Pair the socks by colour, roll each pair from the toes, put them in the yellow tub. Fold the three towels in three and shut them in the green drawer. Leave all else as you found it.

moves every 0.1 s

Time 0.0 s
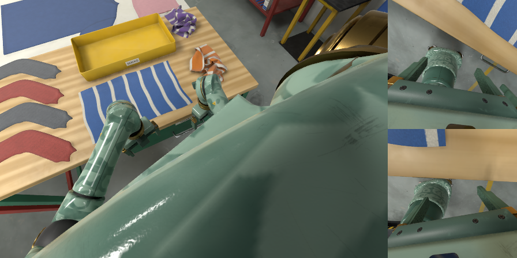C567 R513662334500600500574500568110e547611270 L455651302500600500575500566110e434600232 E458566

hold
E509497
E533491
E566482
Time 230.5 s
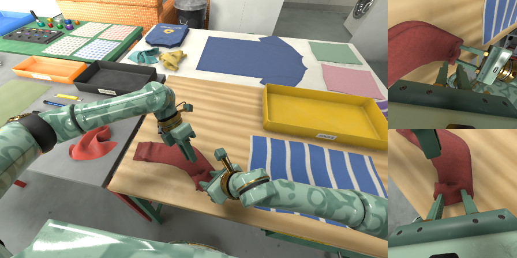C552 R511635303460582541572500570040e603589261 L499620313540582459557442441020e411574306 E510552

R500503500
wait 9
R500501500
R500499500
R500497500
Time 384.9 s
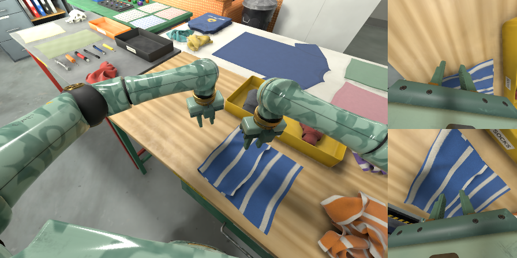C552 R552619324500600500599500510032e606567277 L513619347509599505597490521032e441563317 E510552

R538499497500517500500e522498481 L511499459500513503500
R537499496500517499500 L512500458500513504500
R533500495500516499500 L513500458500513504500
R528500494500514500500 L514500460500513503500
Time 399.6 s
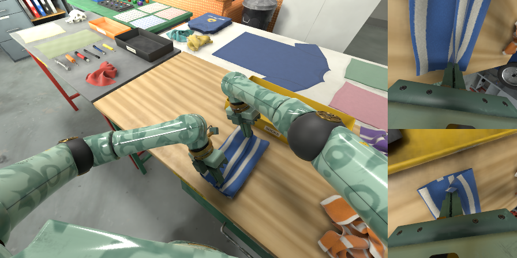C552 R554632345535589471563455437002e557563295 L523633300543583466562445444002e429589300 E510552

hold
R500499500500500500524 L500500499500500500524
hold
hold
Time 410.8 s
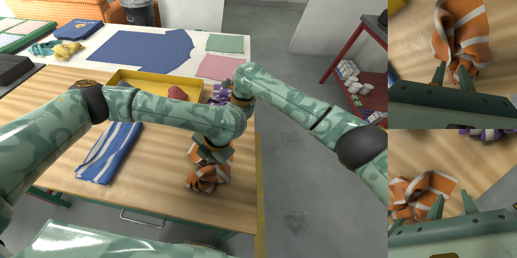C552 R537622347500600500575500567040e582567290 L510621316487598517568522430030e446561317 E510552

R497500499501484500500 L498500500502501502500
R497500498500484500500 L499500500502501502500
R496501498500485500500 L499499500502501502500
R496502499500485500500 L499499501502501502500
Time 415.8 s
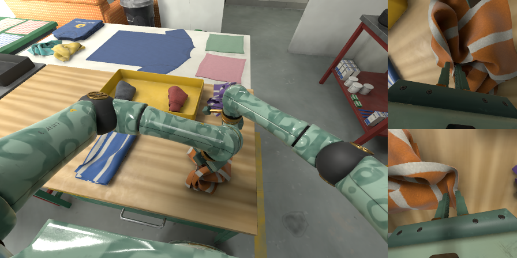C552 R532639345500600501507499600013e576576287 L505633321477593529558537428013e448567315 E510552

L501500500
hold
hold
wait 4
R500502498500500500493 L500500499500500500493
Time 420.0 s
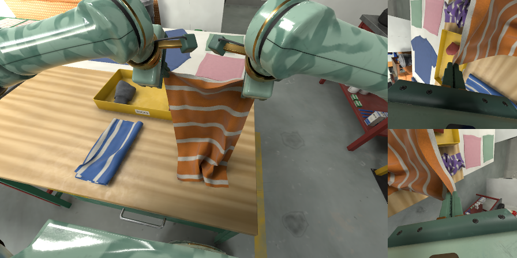C552 R535562338513574566514432572002e597538290 L483562349514573567485568428002e405540313 E510552

R500463501512500498500e499479500 L500462502511500498500
R501463501511500498500e498482500 L500463502511500498500
R501463502510500498500 L500463503511499498500
R500464503510500498500 L501463503510500498500
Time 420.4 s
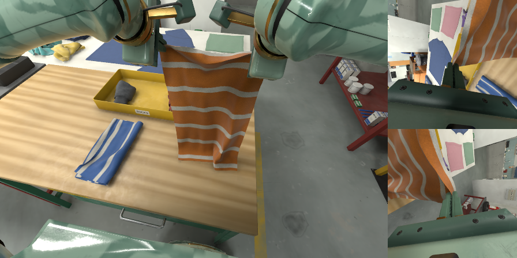C552 R535545339515561578512421560002e597529290 L483545350516561578488579440002e405533312 E510552

R500464503509500498500 L501464502509500498500
R501466502508500499500 L501467502508500498500
R501470502508501499500 L501470502508500499500
R501477502506501499500 L500476502506500499500
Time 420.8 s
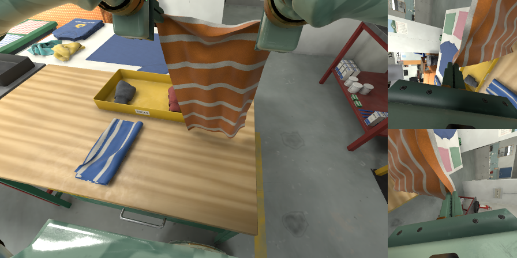C552 R536531340517550585510413549002e596521289 L483531351517550585490586451002e406527312 E510552

R500483502504500499500e499496500 L500483501504500499500
R500491501e498501501 L500492501
L500497500501500500500
R500500499501500500500
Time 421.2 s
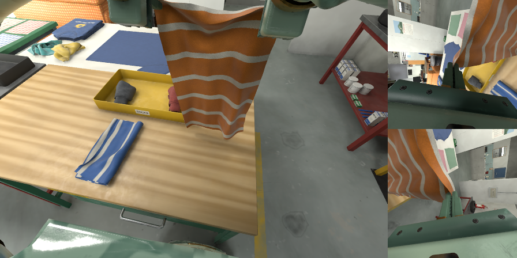C552 R536526341518547586509412546002e595520289 L483526352518547586491588454002e406525312 E510552

R500500499 L500500499
hold
hold
hold
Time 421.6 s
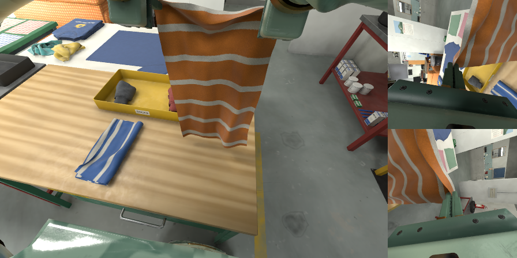C552 R536526341518547587509411546002e595521289 L483526352518547586491588454002e406526312 E510552

hold
hold
hold
hold
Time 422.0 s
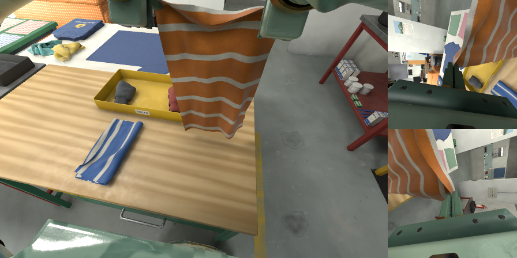C552 R536526341518547587509412546002e595521289 L483526352518547586491588454002e406526312 E510552

hold
hold
hold
hold
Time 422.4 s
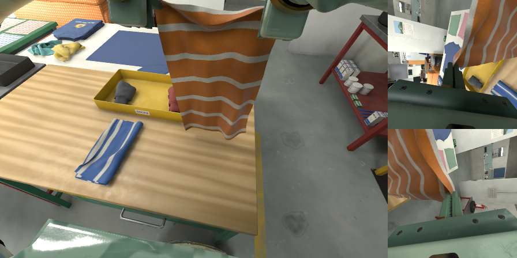C552 R536526341518547587509412546002e595521289 L483526352518547586491588454002e406526312 E510552

hold
hold
hold
hold
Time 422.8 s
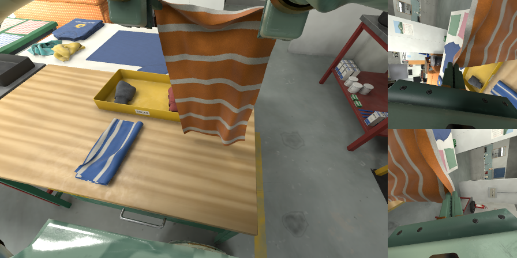C552 R536526341518547587509412546002e595521289 L483526352518547586491588454002e406526312 E510552

hold
hold
hold
hold
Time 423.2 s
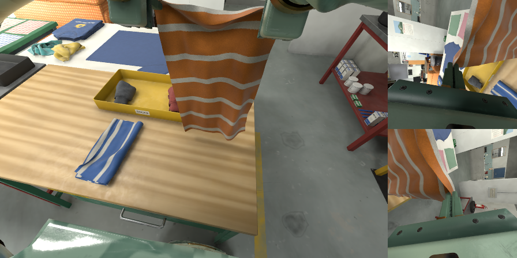C552 R536526341518547587509412546002e595521289 L483526352518547586491588454002e406526312 E510552

hold
hold
hold
hold
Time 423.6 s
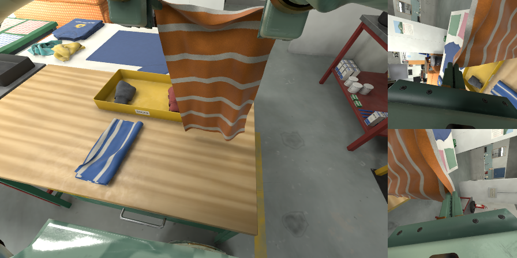C552 R536526341518547587509412546002e595521289 L483526352518547586491588454002e406526312 E510552

hold
hold
hold
hold
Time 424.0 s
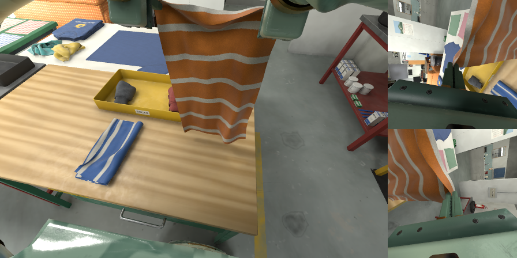C552 R536526341518547587509412546002e595521289 L483526352518547586491588454002e406526312 E510552

hold
hold
hold
hold
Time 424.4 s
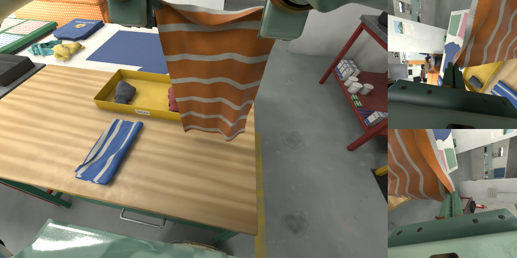C552 R536526341518547587509412546002e595521289 L483526352518547586491588454002e406526312 E510552

hold
hold
hold
hold
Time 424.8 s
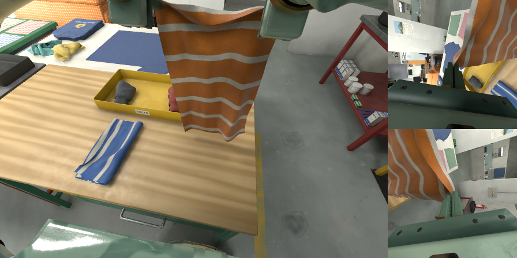C552 R536526341518547587509412546002e595521289 L483526352518547586491588454002e406526312 E510552

hold
hold
hold
hold
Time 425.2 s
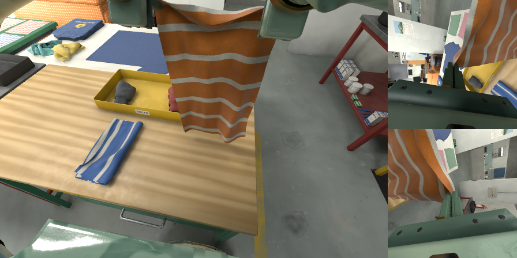C552 R536526341518547587509412546002e595521289 L483526352518547586491588454002e406526312 E510552

hold
hold
hold
hold
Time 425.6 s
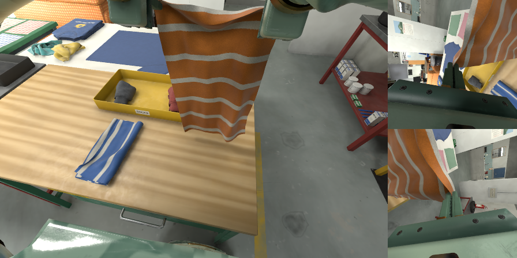C552 R536526341518547587509412546002e595521289 L483526352518547586491588454002e406526312 E510552

hold
hold
hold
R502500503 L501500504
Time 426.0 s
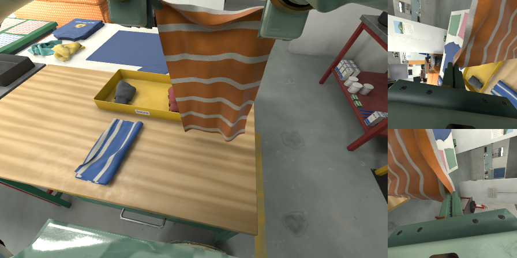C552 R536526341518547587509412546002e595521289 L483526352518547586491588454002e406526312 E510552

R505501507499500500500 L501500508
R507503510 L501500510499500500500
R507505509499500500500 L501501510
R506506508499500500500 L501501509499500500500e505507503
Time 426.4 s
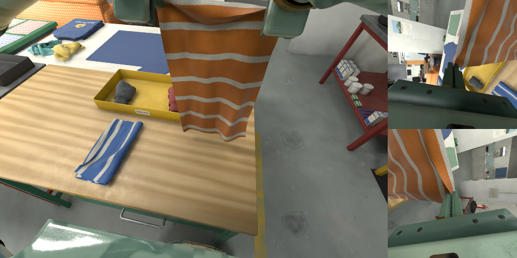C552 R538528345517548586509412547002e596525289 L484527356517548586491588453002e407527313 E510552

R506507507498500501500 L500502508498500501500
R505508506498500501500 L500503507498500501500
R504509504498500500500 L501502505498500500500
R503509502498500500500 L500504502497500500500
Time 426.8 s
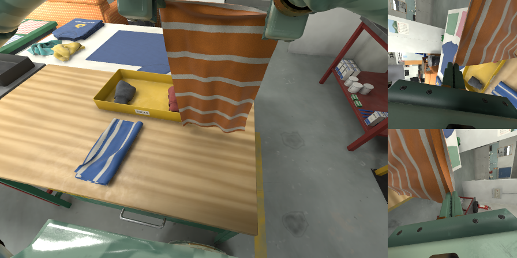C552 R540531347517551584510414550002e598529289 L484528359517551584490586450002e408529314 E510552

R502510499497500501500 L499506499497500501500
R500514494496500501500 L498511495496500501500
R499517490495501500500 L497516490495499501500
R499518487494501500500 L496519486495499501500
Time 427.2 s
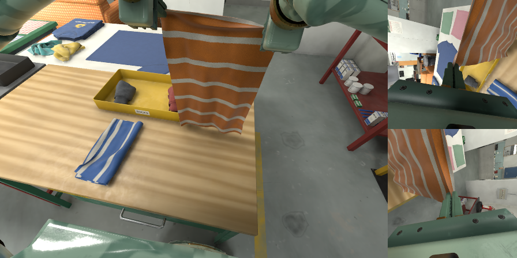C552 R540537346516555582511417554002e598530289 L484532358517556581489583445002e408529314 E510552

R498519484494500501500 L496520485495500501500
R498520482494500501500e504502498 L495520483494500501500
R498521481494501501500e502501499 L495521481494500502500
R497521479494501501500e501499499 L495521479494500502500
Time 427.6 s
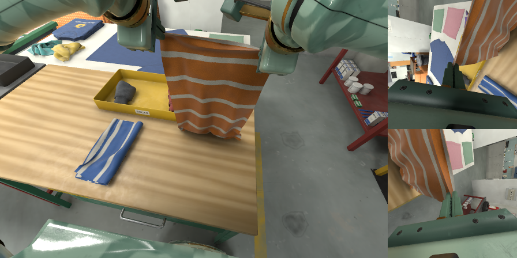C552 R539545340515562577512422561002e600531288 L483541351516562577488578439002e405531312 E510552

R496521477494500501500 L494521477494499501500
R496521475493500501500 L494521475493499501500
R497521475493501501500 L495521475493500502500
R497520476493501501500 L494520477493500502500
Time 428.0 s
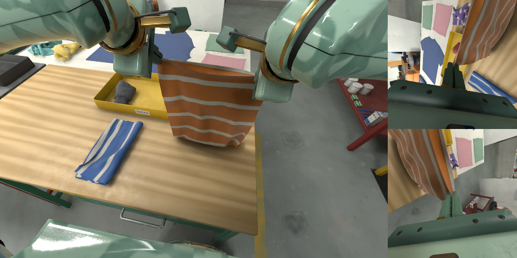C552 R537556328513570570514428568002e601529288 L481552340515570570486571431002e403530311 E510552

R497520477492500501500 L494520478493499502500
R496521478492500501500 L495520478492499502500
R497522478491500501500 L495521477491500502500
R496522477490500501500e498504502 L495522477490500502500
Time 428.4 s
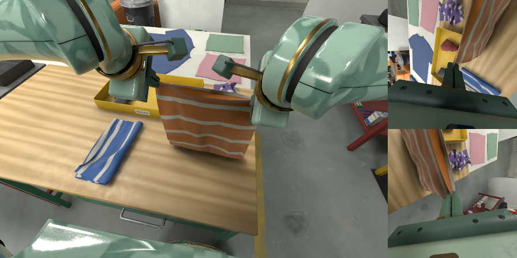C552 R535565319512578562515437576002e600529288 L479560330513578562485563424002e401530310 E510552

R496523475490501501500e497507503 L495523476490500502500
R497522476490501501500e499506502 L495522477490500502500
R496522477489500502500 L495520480490500502500
R496522477489500502500 L497513487493500502500
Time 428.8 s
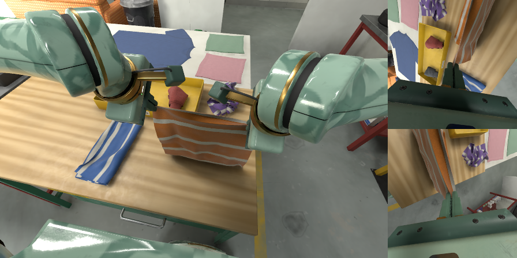C552 R533575309510586550517450585002e599532289 L477570321511586550483551416002e401532310 E510552

R497518480491500501500
R499511487494500501500
hold
hold
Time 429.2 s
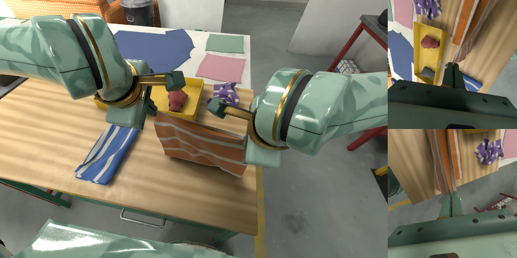C552 R532580304507590542518457589002e599535289 L477571320510587548482549414002e401532310 E510552

L499500499500499500500
hold
L498499500
hold
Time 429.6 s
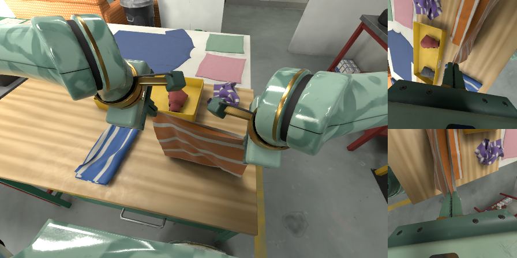C552 R532580304508590542518457589002e599535289 L477571320510587548483549414002e401532310 E510552

hold
hold
hold
hold
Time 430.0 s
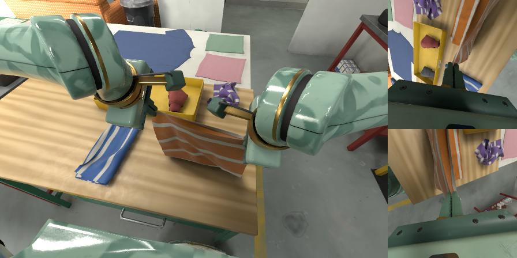C552 R532580304507590542518457589002e599535289 L477571320510587547483549414002e401532310 E510552

hold
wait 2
R501503497497500499500 L498503497497500501500
R501505494494500500500 L498506493493500502500
R500507491492501501500 L497508491490499502500
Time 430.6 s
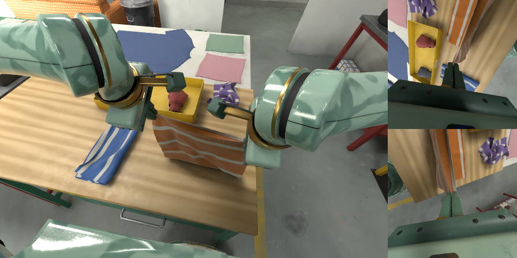C552 R532581302507593537518462591002e599536289 L476573318509591541482542411002e401532310 E510552

R501509490491501501500 L497510489489499503500
R501511488490500501500 L496512487488500503500e501508501
R500512487489500501500 L496513485487500503500e500510501
R500513487488500501500 L496515485487500503500e500506500
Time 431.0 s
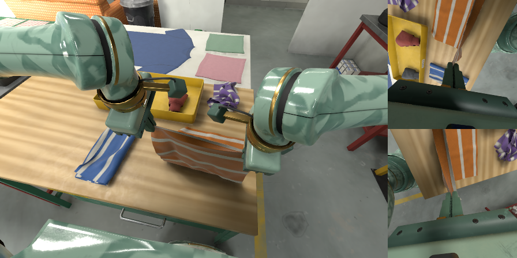C552 R531586297505597523519477595002e600539288 L475579312505597524481525405002e402535311 E510552

R500513486488500501500 L496515484487500503500e500505500
R500514485489500501500 L496515484488500503500
R500514485489500501500e500516498 L496515484489500503500
R499516484489500501500 L496517483489500502500
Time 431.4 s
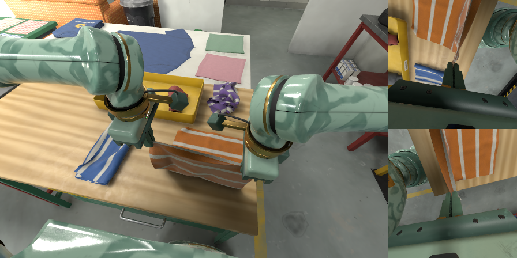C552 R530592291502600507519493598002e601545287 L474586305501600507480507402002e402537311 E510552

R499517484489500501500 L496519482490500502500
R499519483490500501500 L496520481490499502500
R499519482490500501500 L496520481490500503500
R498519483491501501500 L496520482491500503500
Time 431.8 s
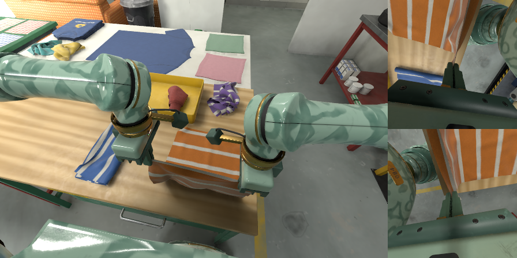C552 R529600284499600492519508598002e601553286 L473595297498600492480492402002e402543311 E510552

R498518484492500501500 L496519483492500502500
R499516485494500501500 L496518485493500501500
R499515486495500501500e501518493 L497516486494500501500
R499515487495500500500e500518493 L497515487494500502500
